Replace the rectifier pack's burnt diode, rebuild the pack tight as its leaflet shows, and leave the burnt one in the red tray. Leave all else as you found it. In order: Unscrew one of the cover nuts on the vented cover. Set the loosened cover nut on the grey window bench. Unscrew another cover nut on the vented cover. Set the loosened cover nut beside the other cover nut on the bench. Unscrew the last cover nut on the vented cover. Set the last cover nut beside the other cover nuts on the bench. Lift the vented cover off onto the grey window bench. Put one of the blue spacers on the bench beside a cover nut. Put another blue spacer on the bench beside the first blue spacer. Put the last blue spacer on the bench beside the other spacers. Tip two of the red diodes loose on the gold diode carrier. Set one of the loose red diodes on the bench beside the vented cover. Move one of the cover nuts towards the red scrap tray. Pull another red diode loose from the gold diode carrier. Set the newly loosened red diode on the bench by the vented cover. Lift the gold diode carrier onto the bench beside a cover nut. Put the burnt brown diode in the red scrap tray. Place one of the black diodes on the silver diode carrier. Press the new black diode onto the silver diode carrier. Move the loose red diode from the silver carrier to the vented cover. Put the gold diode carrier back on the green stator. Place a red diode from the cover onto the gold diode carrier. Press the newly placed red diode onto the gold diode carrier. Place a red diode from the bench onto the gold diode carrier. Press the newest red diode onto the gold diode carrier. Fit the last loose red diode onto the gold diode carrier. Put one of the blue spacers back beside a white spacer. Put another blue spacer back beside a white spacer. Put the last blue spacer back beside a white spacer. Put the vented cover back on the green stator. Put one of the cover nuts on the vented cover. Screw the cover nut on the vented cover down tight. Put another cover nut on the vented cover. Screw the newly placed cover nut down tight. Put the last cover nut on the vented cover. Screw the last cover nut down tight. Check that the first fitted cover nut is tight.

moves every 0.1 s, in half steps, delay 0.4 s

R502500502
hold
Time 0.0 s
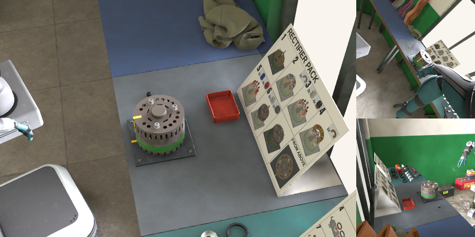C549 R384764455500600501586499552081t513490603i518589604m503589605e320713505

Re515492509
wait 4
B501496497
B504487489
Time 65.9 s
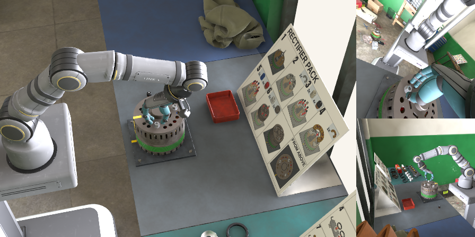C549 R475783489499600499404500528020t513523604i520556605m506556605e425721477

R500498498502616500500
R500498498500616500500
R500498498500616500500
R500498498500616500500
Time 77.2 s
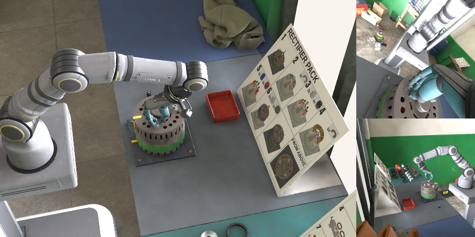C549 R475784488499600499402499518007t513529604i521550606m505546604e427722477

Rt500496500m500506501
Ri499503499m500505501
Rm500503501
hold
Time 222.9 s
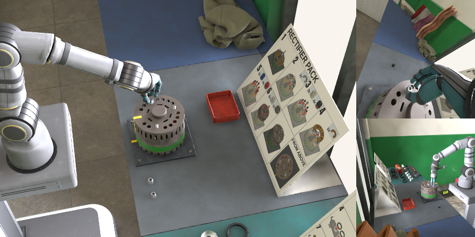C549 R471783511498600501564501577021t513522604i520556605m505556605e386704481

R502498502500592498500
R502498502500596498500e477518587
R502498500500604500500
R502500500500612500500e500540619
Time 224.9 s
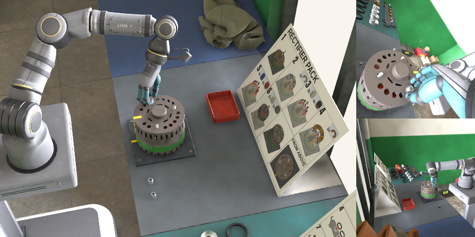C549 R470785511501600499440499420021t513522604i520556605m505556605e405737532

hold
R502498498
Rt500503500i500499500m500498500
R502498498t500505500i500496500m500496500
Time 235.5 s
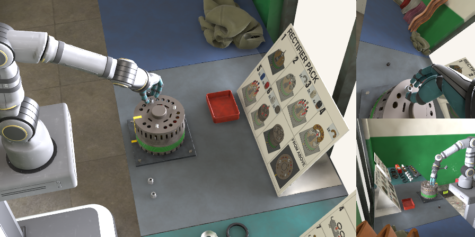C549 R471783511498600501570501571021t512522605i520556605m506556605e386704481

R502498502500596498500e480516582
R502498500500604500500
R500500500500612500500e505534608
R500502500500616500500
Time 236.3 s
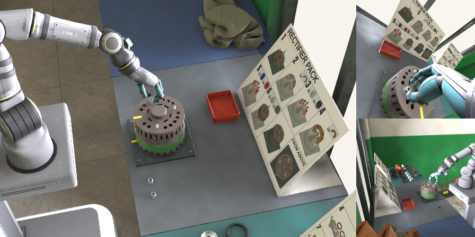C549 R471782510501600501587500451021t512522605i520556605m506556605e374709502

R502502500500616502500
R502500498500616502500
R502500498502612502500
R502502498502590500500
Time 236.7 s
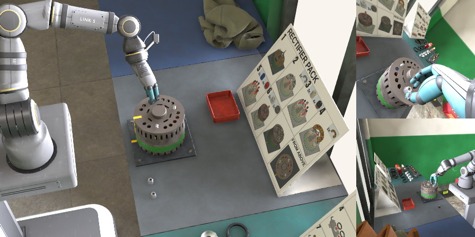C549 R471782510502600500531499405021t512522605i520556605m506556605e382719522

R500506498502564500500
R500508498500538500500
R502510498500524500500
R502510498
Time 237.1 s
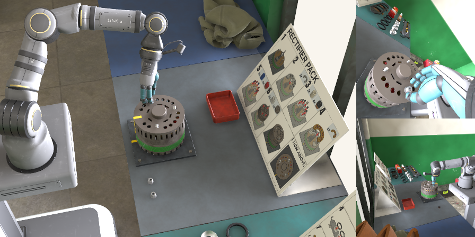C549 R470783511501600499454499411021t512522605i520556605m506556605e402733531

R502508498
hold
hold
hold
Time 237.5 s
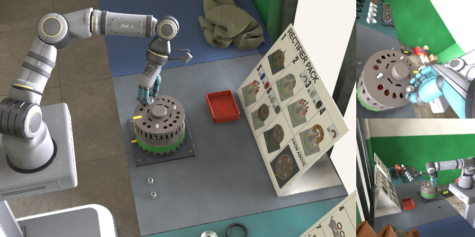C549 R470785511501600498438499422021t512522605i520556605m506556605e406736531

R500498498
R500496498t501503500i500498500m500498500
Rt501506500i500496500m500495500
R500498498i500496500
Rt500505500i500495500m500495500
Rt500504500i500495500m500496500
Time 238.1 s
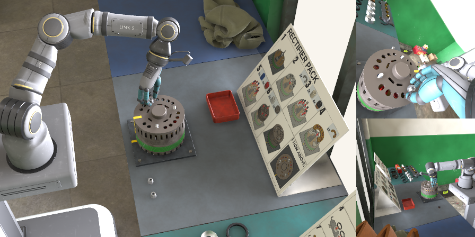C549 R470786511501600498438499422021t512522605i520556605m506556605e407736531

Rt500505498i499499499m500498499
Rt501512495i499496498m499496497
Rt502519492i498493497m499493496
hold
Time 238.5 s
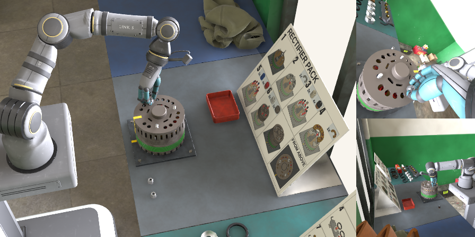C549 R470785511501600498438499422010t513528605i520551605m506551605e407736531

Ri499492497
hold
hold
R500498496500488500500m500494498e492488497
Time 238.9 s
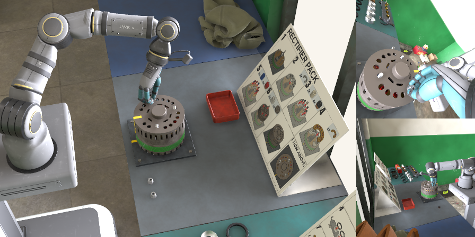C549 R470786511501600498438499422005t513531604i520549604m505549604e407736531

R500498496500474500500
R500498496500454500500
R500498496500440500500
R500498496500432500500
R500498496500430500500
R500498496500430500500
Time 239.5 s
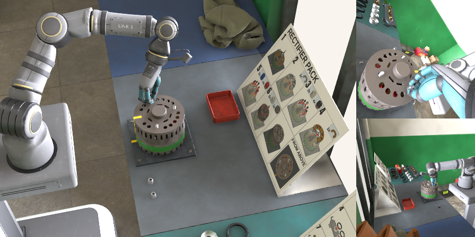C549 R470785511501600499446499416005t514531604i520548604m505548604e403734531

R502498496500430500500t500517493i498494498
R502498496500430500500e445458471
R502498496500430500500
R502498496500430500500
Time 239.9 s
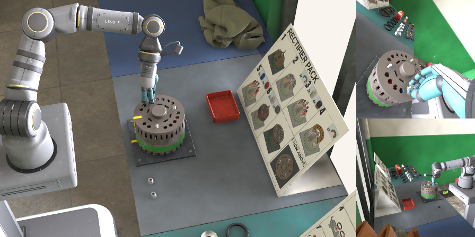C549 R470785511501600499486500401005t514531604i520548604m505548604e393729530

R502498496500430500500
R502498496500430500500
R502500496500430500500
R504500496500430500500
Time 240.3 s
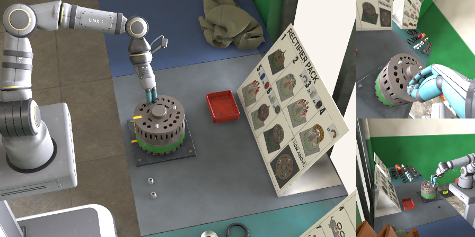C549 R470785510501600500525500403005t514531604i520549604m504548604e385723526

R504498496500430500500t499517493
R504498496500430500500
R504498496500430500500
R504500496500430500500
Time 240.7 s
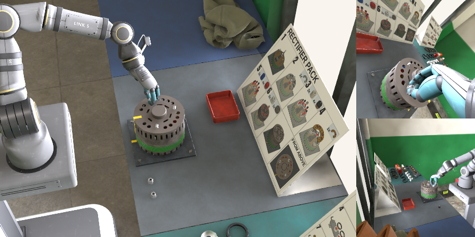C549 R471785510501600500569500427005t514531604i520549604m504547604e376714514

R504500496500430500500
R504500496500430500500
R506500497500430500500
R506498497502430500500t498517493
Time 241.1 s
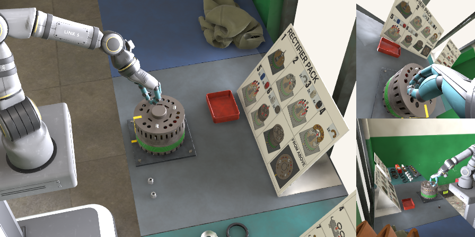C549 R471785511501600501591499460005t513531604i520549604m504548604e374709504

R506498497502430500500
R506500497500430500500
R506500497500430500500
R506500497500430500500
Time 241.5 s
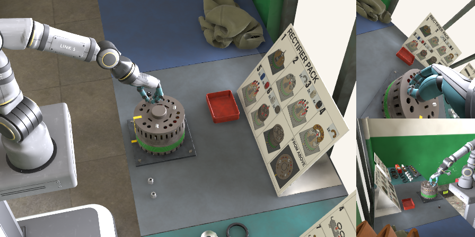C549 R471785511501600501600499504005t513531604i520549604m504547604e375705490

R506498499502430502500
R506498499502430500500
R506498499502430500500
R506500499502430500500
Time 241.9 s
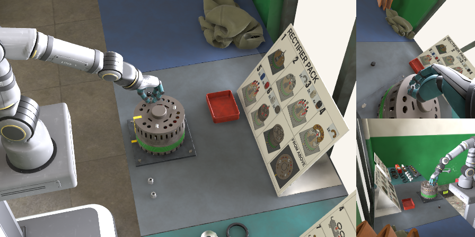C549 R471785511500600500586500551005t513531604i520549604m504548604e381704481

R506500499500430500500
R504500500500430500500
R504498500500430502500
R504500502500430502500
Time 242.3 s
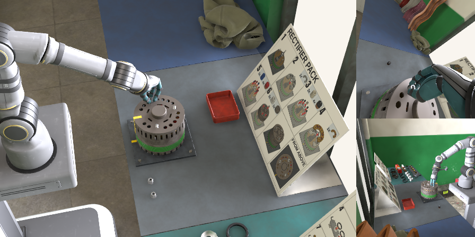C549 R471785511500600501560500580005t513531603i520549604m504548604e387704481

R504500502500430502500
R504500502502428500500
R504500502502428500500
R502500504500430500500
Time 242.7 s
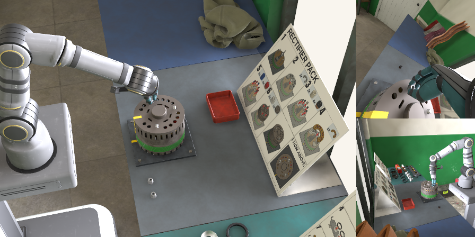C549 R471785511499600500519500598005t512531603i520549604m504548604e398706481

R502500504500430500500t498516493i499493497
R502500502500430502500
R502500502500430502500
R500500502500430500500
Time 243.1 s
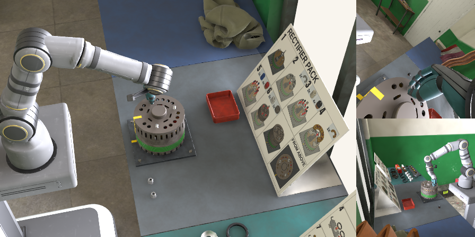C549 R471785512499600500474500596005t512531603i520549604m504548604e408710481

R500500504500428500500t502514495i498494498m500493497
R500500502500428500500
R500500502500430500500
R500500502500430500500
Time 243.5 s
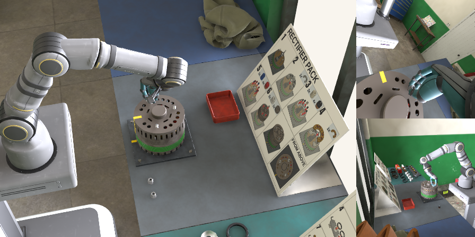C549 R470785511499600499435500576004t510532603i520548604m505549604e417714483

R500500502500432502500
R500500502500442502500
R498500502500456500500t502515494
R498496500500474500500
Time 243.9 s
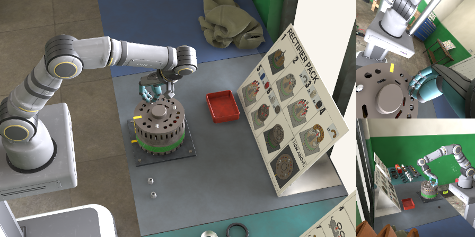C549 R470785511500600499408500539004t510532603i520548604m504549604e423719485

R498494500
hold
R498494500t503516494i498493498m500492497
hold
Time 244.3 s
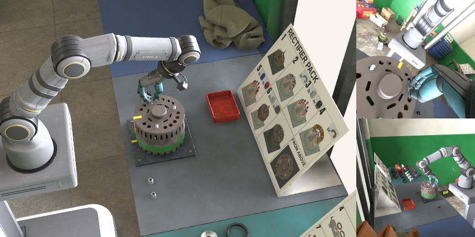C549 R470785511500600499400500503004t510532603i520548604m504548604e426721488

hold
hold
R498494500
R498492500
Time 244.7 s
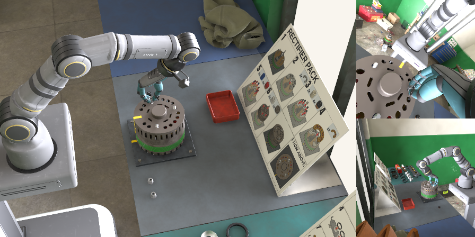C549 R470785511499600499400499498004t510532603i520548604m504548604e426721489

Rt503515494i499493497m501493496
R500494500t502513495
hold
Rm500493496
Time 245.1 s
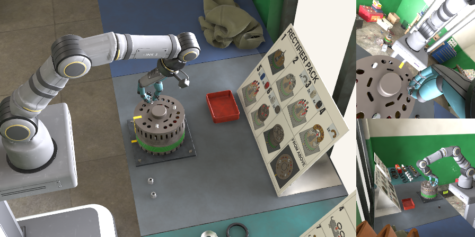C549 R470785511499600499400499498004t511532604i519548605m504548605e426721489

Rt502513495
hold
R500492498t503514495i498492497m499492496
R500486498t503515494
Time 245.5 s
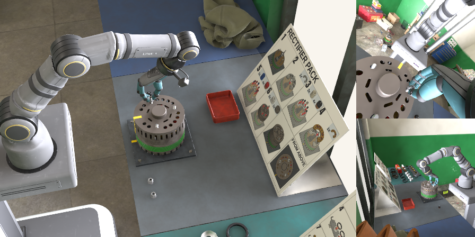C549 R470784511499600499400499498004t511532603i520548605m505549605e425721489

R500482498500504500500t503516494i498491497m499491496
R500482496500510500500
R499476492500518500500t503517493i498492497
R499472488500526500500
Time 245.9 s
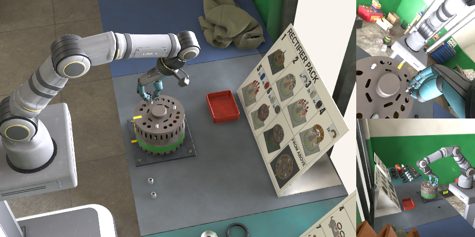C549 R470784511499600499400499498004t512532603i520548605m505549605e425721489

R500478482500534500500t502515494i499493497m500493497
R499490474500540500500t502514495
R501498466500544500500t502513495m501494497
R502500458500544500500
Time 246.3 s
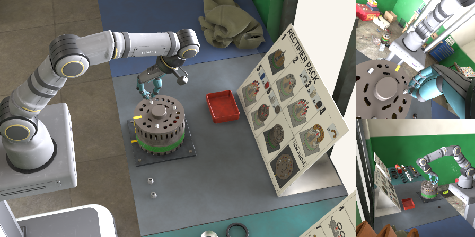C549 R470780511499600499400499504003t512533603i520549605m504548605e424720488

R505500449500542500500t501511496i498493498
R504500443500542500500i498494498
R506500439500542500500t501510496
R506500437500544500500i498494498m500495498
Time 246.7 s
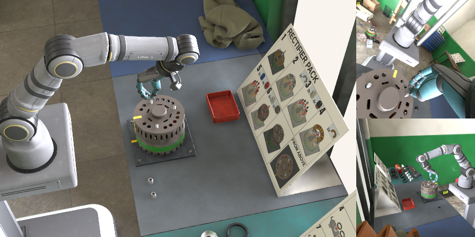C549 R470778507499600499404500527003t512533603i521549605m504548605e422718485

R507500435500544500500t501509497i498495498
R505502435500542500500i498494498
R505502435500542500500t501510497
R505500435500542500500t501511496i499493498m500494497
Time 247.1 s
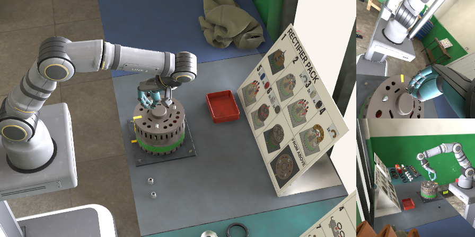C549 R471778497499600499415500553004t513533604i520549605m505549605e419715480

R506500437500542500500
R504502439500542500500t500510496i499494498
R504504443500544500500t500508497m499495498
R504504443500544500500t500507497i498496498m499496498
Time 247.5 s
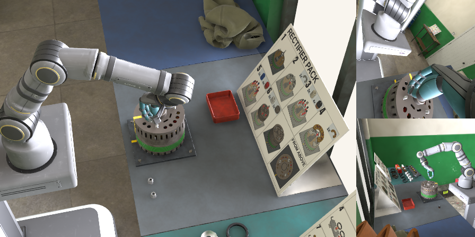C549 R472778486499600499433500574004t513532604i520550605m505549605e417714476

R504504443500544500500t500507498
R504506443500542500500
R504508441500542500500t501512496i499493498m500494498
R504510441500542500500t502516493i499491497m500493496
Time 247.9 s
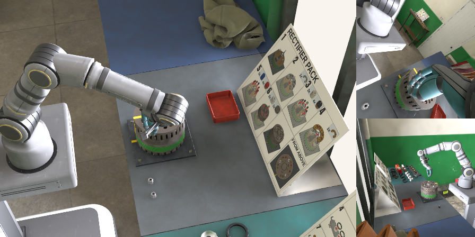C549 R473778474499600500456499590004t513532604i521549605m505549605e415713472

R504514437498544500500t501515494m500493497
R502516438498542500500t501513495i498492498
R502518438500542498500t501511496i498493498m500494497
R502520439500542498500t501510497
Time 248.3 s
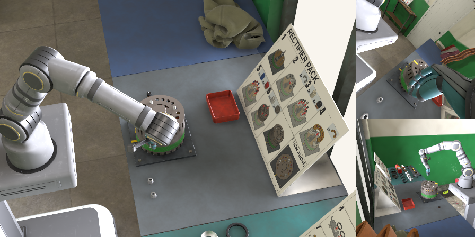C549 R474780464498600501482499598004t513532604i520550605m505548605e413713469

R502522443500544500500t501508497i498495498m500495498
R503526447500544500500t500506498m500496498
R501528452500544500500t500505499i499497499m501497499
R502530458500542500500t500504499m501498499
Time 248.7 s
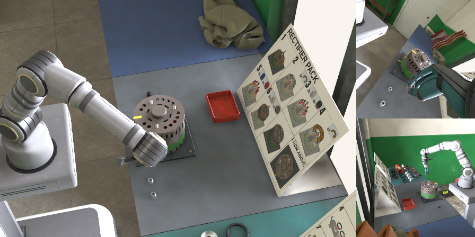C549 R475783452499600500509500600003t513533604i521549605m505548605e412713466

R503532466500542500500
R503534472498542500500t500504498i499498499m500498499
R502538482498544500500t500502499m500499499
R499542490500544500500
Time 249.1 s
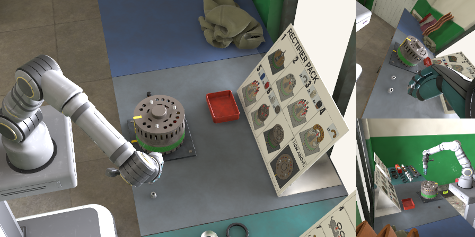C549 R475787442499600501537499593004t512532604i520549605m505548605e412714463

R498556496500542498500t500504499i499497499m500498499
R500570498500542498500t501509497i499495498m500496498
R500580500498538500500t501514495i498492498m500493498
R500576500498532500500t501515494i498492497m500493497
